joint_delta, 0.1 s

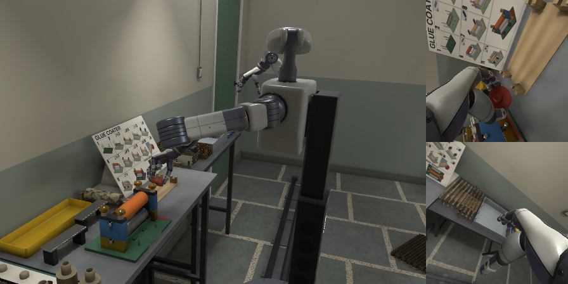R joints 2 70 52 131 87 -112 26, 340 -422 395, 0 0 -100, 100 0 0, 96, tips 15 -12 123, 21 106 124, 4 106 125, -13 107 122, -28 104 102. L joints 80 50 -108 122 30 -91 66, 488 270 103, -4 55 -84, -99 6 8, 46, tips 15 -17 124, 24 -78 125, 6 -78 125, -10 -43 56, -22 -42 51. Torso joints 780. Base. Camera -241 1412 701, 37 -88 -30, -91 -40 4

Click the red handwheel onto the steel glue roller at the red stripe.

R500500500499499500499500 L503492474495487456461485t502472493i498516497m500514497r500501500l500500500 B500500500
